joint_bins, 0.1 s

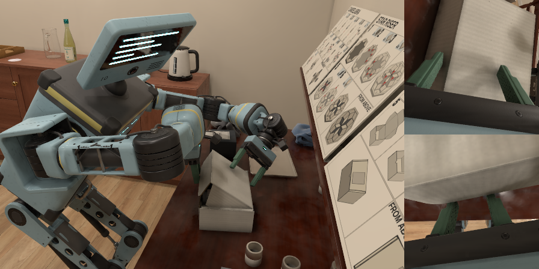R joints 140 15 -96 117 91 -82 91, 419 0 94, 19 3 -98, 17 -98 0, 44. L joints 112 22 -71 66 -52 85 -22, 567 28 107, -40 -72 -57, -72 -13 68, 86. Torso joints 280. Base. Camera 609 -873 669, -18 88 -43, 98 22 4

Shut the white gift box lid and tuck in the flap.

128 128 127 128 125 129 129 102 128 128 128 128 128 128 128 198 128 128 128 128
